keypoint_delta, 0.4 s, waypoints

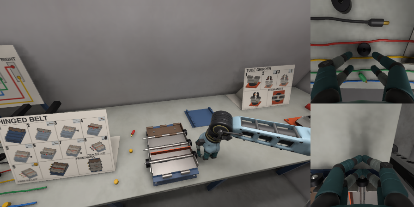R 229 527 246, 0 100 0, 17 0 -99, 0, tips 19 -5 130, 19 6 131, -19 6 131, -19 -5 131. L -726 550 137, 0 100 0, 99 0 17, 43, tips 18 29 131, 19 -30 131, -19 -29 131, -19 29 131. Base. Camera 590, 0 66 75, 100 0 0

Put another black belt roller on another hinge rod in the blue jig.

R501500500500500500500500500t500507497i500488494m500488494r500513494 L502500500505500500495500500t500500500i500500500m500500500r500500500 B500500500
